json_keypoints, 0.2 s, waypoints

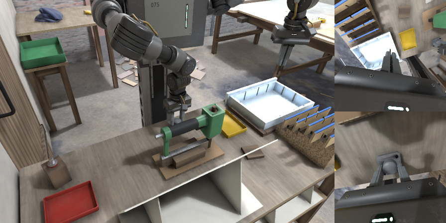R 373 -42 34, 0 0 -100, 17 -99 0, 37. L 500 305 327, 0 0 -100, -42 -91 0, 3. Base. Camera 1093 -322 687, -75 25 -61, 31 95 1
{"right": {"points": [372.6, -41.3, 153.7, 368.0, -13.5, 33.6, 377.9, -70.0, 33.8]}, "left": {"points": [500.2, 305.3, 446.7, 495.1, 294.4, 326.7, 505.0, 315.7, 326.6]}, "base": [0.0, 0.0, 0.000]}

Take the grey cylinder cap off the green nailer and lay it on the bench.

{"right": {"points": [372.0, -41.0, 153.4, 365.7, -3.8, 33.3, 378.9, -79.1, 33.6]}, "left": {"points": [500.1, 305.2, 446.8, 495.8, 295.9, 326.8, 504.2, 314.1, 326.8]}}
